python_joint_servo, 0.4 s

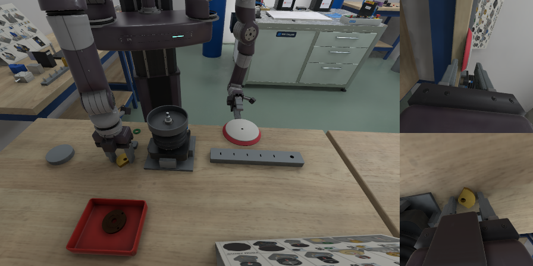R joints 0 47 50 75 -1 9 20, 403 -191 18, 0 0 -100, -34 -94 0, 52. L joints 88 93 61 36 -108 -87 -99, 276 300 9, 94 -34 0, 0 0 100, 40. Torso joints 875. Base. Camera 851 -71 499, -69 23 -68, 30 95 2
right.servo_j([0.007, 0.812, 0.877, 1.303, -0.018, 0.152, 0.357])
right.gripper.move(0.052)
left.servo_j([1.542, 1.621, 1.064, 0.622, -1.889, -1.518, -1.727])
left.gripper.move(0.040)
torso.move(0.875)
base.move(0.000, 0.000, 0.000)

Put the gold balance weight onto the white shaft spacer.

right.servo_j([0.007, 0.824, 0.878, 1.295, -0.021, 0.148, 0.360])
